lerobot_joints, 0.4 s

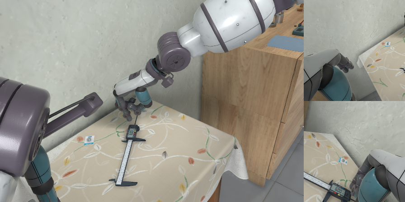R joints -31 132 45 98 87 -19 21, 849 -227 780, 9 6 -99, 83 54 11, 0, tips 30 55 100, 26 61 154, 9 55 93. L joints 85 32 -33 128 37 -115 49, 680 127 914, 0 0 -100, -100 0 0, 119, tips 21 14 152, 30 -130 154, 6 -130 154. Torso joints 279. Camera 340 172 1261, 59 -58 -56, -73 -67 -8
{"right_j1.pos": -31.1, "right_j2.pos": 132.3, "right_j3.pos": 44.9, "right_j4.pos": 97.6, "right_j5.pos": 87.0, "right_j6.pos": -18.6, "right_j7.pos": 20.7, "right_grip.pos": 0, "right_thumb_x.pos": 29.9, "right_thumb_y.pos": 54.8, "right_thumb_z.pos": 100.1, "right_index_x.pos": 25.6, "right_index_y.pos": 61.1, "right_index_z.pos": 153.9, "right_middle_x.pos": 8.6, "right_middle_y.pos": 54.6, "right_middle_z.pos": 93.2, "left_j1.pos": 85.4, "left_j2.pos": 31.7, "left_j3.pos": -32.9, "left_j4.pos": 127.6, "left_j5.pos": 37.1, "left_j6.pos": -115.3, "left_j7.pos": 49.4, "left_grip.pos": 100, "left_thumb_x.pos": 21.5, "left_thumb_y.pos": 13.5, "left_thumb_z.pos": 151.9, "left_index_x.pos": 29.9, "left_index_y.pos": -129.6, "left_index_z.pos": 153.6, "left_middle_x.pos": 5.8, "left_middle_y.pos": -130.1, "left_middle_z.pos": 154.5, "t1.pos": 279.1}

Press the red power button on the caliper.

{"right_j1.pos": -45.9, "right_j2.pos": 121.1, "right_j3.pos": 61.9, "right_j4.pos": 105.3, "right_j5.pos": 46.4, "right_j6.pos": -16.1, "right_j7.pos": 47.8, "right_grip.pos": 0, "right_thumb_x.pos": 29.7, "right_thumb_y.pos": 54.6, "right_thumb_z.pos": 100.2, "right_index_x.pos": 25.6, "right_index_y.pos": 59.2, "right_index_z.pos": 153.7, "right_middle_x.pos": 8.7, "right_middle_y.pos": 54.6, "right_middle_z.pos": 93.0, "left_j1.pos": 85.4, "left_j2.pos": 31.8, "left_j3.pos": -33.0, "left_j4.pos": 127.6, "left_j5.pos": 37.2, "left_j6.pos": -115.1, "left_j7.pos": 49.6, "left_grip.pos": 100, "left_thumb_x.pos": 21.5, "left_thumb_y.pos": 13.5, "left_thumb_z.pos": 151.9, "left_index_x.pos": 29.9, "left_index_y.pos": -129.6, "left_index_z.pos": 153.6, "left_middle_x.pos": 5.8, "left_middle_y.pos": -130.1, "left_middle_z.pos": 154.5, "t1.pos": 279.6}
